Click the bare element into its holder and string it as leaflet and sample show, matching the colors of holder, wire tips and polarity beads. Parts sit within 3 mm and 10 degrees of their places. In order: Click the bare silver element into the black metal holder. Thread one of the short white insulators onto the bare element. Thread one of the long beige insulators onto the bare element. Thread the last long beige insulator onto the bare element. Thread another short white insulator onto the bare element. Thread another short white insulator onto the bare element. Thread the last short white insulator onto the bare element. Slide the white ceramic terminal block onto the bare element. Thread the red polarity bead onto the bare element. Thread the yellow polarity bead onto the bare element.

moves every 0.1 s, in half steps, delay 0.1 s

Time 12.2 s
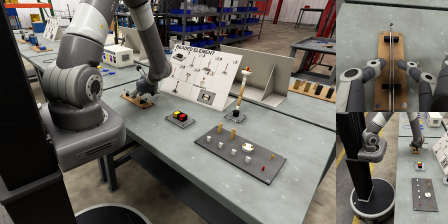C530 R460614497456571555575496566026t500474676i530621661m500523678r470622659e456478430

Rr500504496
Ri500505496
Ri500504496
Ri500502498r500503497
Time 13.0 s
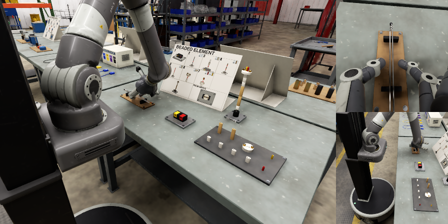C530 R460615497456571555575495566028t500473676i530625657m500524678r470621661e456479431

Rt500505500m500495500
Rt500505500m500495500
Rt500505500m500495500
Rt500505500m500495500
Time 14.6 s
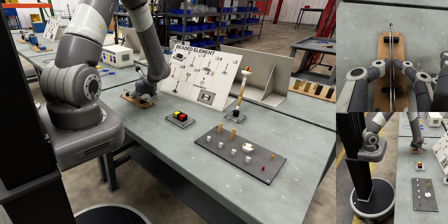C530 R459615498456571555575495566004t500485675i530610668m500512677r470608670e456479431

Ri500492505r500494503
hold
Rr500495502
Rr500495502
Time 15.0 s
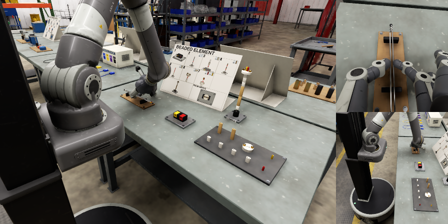C530 R459615498456571555575495566004t500485675i530601674m500512677r470600674e456479430

hold
hold
R499498496
R500494494
R502486496
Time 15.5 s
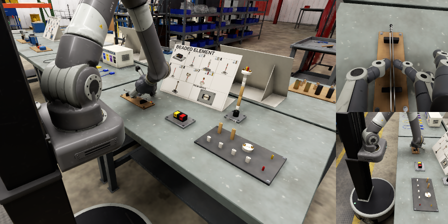C530 R459615497456571555575495566004t500485675i530600675m500512677r470596676e456478430

R502480496
R500476494
R500474494
R502474496
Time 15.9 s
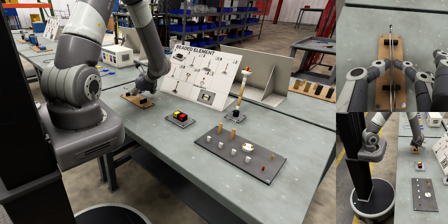C530 R459610497457571555575495565004t500485675i530600675m500512677r470596676e455476427

R502474496
R502476496
R502478496
R502484496
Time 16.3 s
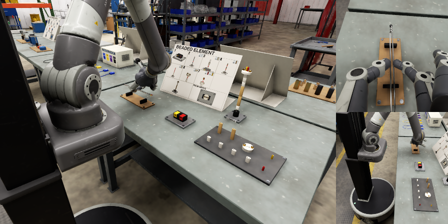C530 R460604497457571555575495566004t500485675i530600675m500512677r470596676e453472423

R500490497
Re495512518
hold
hold
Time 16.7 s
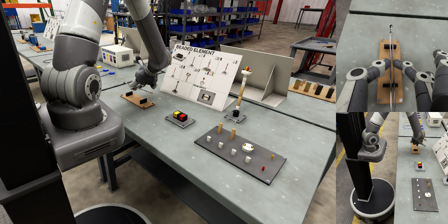C530 R460602497456571555575495566004t500485675i530600675m500512677r470596676e452471421

hold
R502498496500502500500
R505494493497502500500
R505488490494504500500
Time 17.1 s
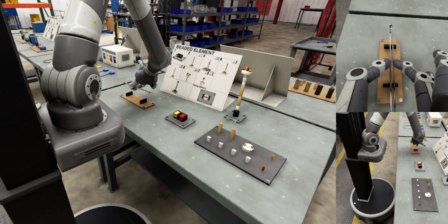C530 R460602497457571555576496565004t500485675i530600675m500512677r470596676e452471421

R509482489492508499500
R511476485486510499500
R512472484483512499500
R517468483480514499500
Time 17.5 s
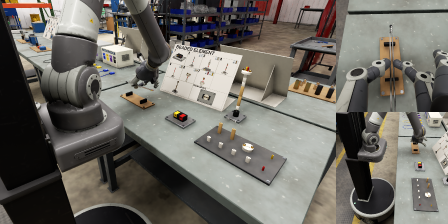C530 R463598494460576551580501560004t500485675i530600675m500512677r470596676e449468417

R520466480479516500500
R520466480479516500500
R520468480477516499500
R523470480477514499500
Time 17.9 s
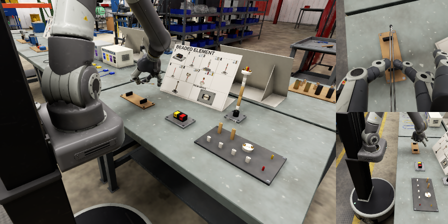C530 R467590491466584543587510549004t500485675i530600675m500512677r470596676e445464409

R521472479479514500500
R521474479477516501500
R521474479476516500500
R523474480477514499500
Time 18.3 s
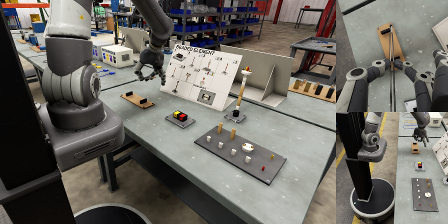C530 R472584487471590532592517535004t500485675i530600675m500512677r470596676e442462404

R524478479479514500500
R523480477477516501500
R524482479476516500500
R523486480477514499500
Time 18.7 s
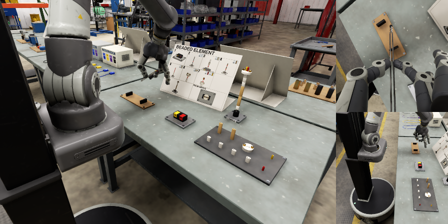C530 R477579483474594520595522521004t500485675i530600675m500512677r470596676e440461404

R521490479479514500500
R521490479479516500500
R521492479477516499500
R523498477476514500500
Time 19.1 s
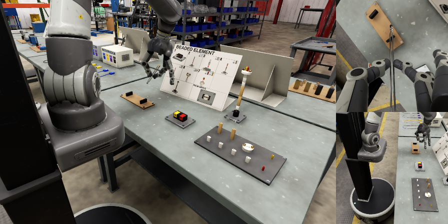C530 R483577479476597507597524505003t500485675i530600675m500512677r470596676e440462407

R523500477477514501500e501530568
R526502478479516500500
R526500478479516500500
R527500476479516500500
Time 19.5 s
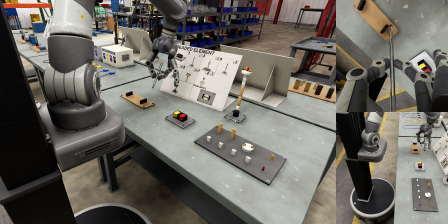C530 R489577475476597494597524489003t500485675i530600675m500512677r470596676e439465414

R526500478479516500500
R526502478477514499500
R526502478477514499500
R526502475479516500500
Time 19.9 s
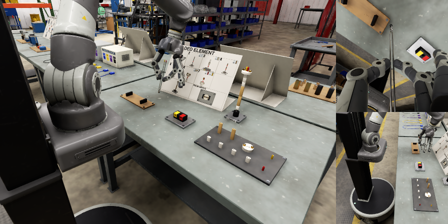C530 R495577471474595480594520474003t500485675i530600675m500512677r470596676e441470422

R527502473479516500500
R527502473479516500500
R527502476479516500500
R529502475479516500500
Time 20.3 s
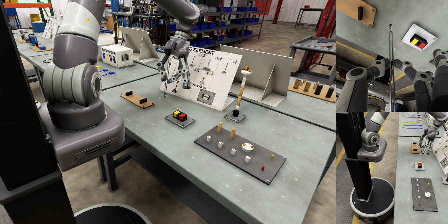C530 R501578466471590469590515459003t500485675i530600675m500512677r470596676e445475429

R529504475477514499500
R527504476477514499500
R526504475477516501500
R526504475477516501500
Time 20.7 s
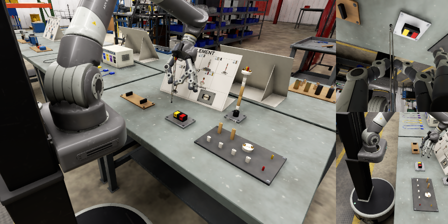C530 R509579461466584458584507447003t500485675i530600675m500512677r470596676e449482436

R526504475479514500500
R529506475480514499500
R527506476482514500500
R520504480484510500500
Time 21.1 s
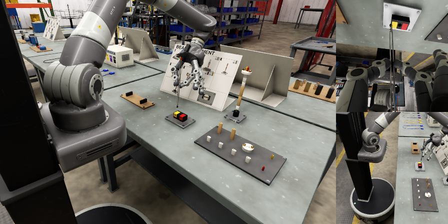C530 R515580456461576449577498437003t500485675i530600675m500512677r470596676e457489441

R512504484489508499500
R506502489492506499500
R505502490
hold
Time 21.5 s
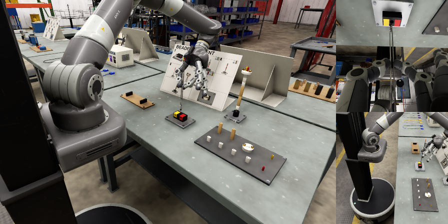C530 R518580453457572445573492433003t500485675i530600675m500512677r470596676e461493444

hold
hold
hold
hold
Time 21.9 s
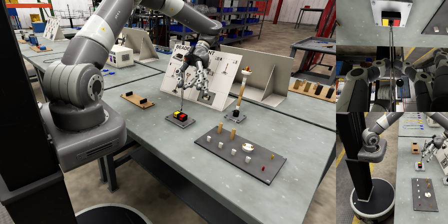C530 R518580453457572445574492433003t500485675i530600675m500512677r470596676e462494444

R496502495
R496506495498500501500
R498508494497500503500
R498510494
R498510494498500501500
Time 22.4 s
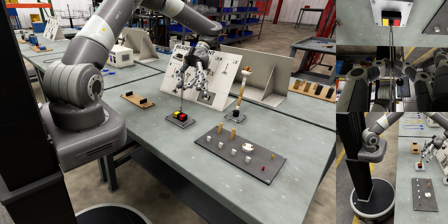C530 R518581453457571445574493433003t500485675i530600675m500512677r470596676e463495444

R498510494497500500500
R499510496497500500500
R498510494
R498510494e522536516
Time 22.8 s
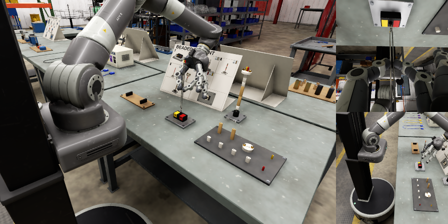C530 R518583453456570443574492433003t500485675i530600675m500512677r470596676e463496445

R497512497
R496512498
R496510495
R496508495
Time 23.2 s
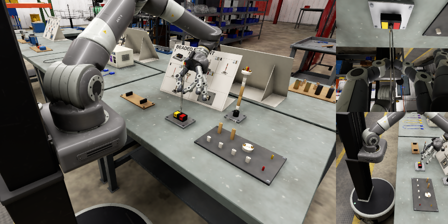C530 R518585453456570443574492433003t500485675i530600675m500512677r470596676e463498446

R497506497
hold
R497502497
hold
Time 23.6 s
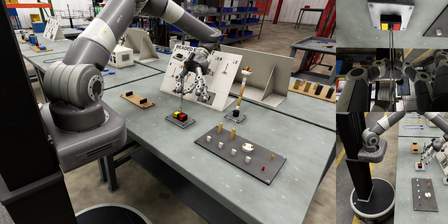C530 R518587453456570443574492433003t500485675i530600675m500512677r470596676e463499447

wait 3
R499504496
hold
R499506496
R496506495
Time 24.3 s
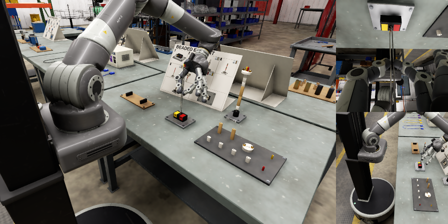C530 R518587453456570443574492433003t500485675i530600675m500512677r470596676e463499447

R496506495
R497506497
R499506498
R497506497
